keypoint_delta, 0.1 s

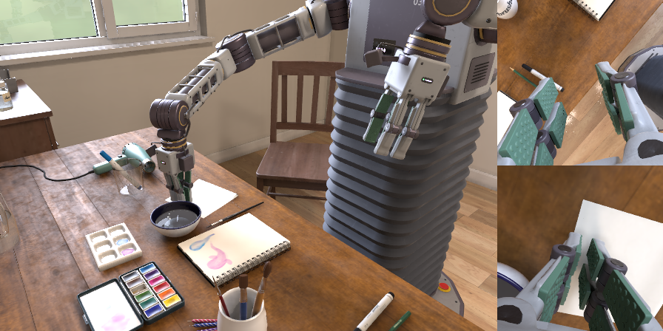R -190 507 851, 2 100 2, 63 -2 78, 10. L 235 247 594, -26 97 -1, -4 0 100, 45. Camera 535, -1 44 90, 100 2 0

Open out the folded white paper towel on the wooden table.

R499505501499499499499499499 L500500500
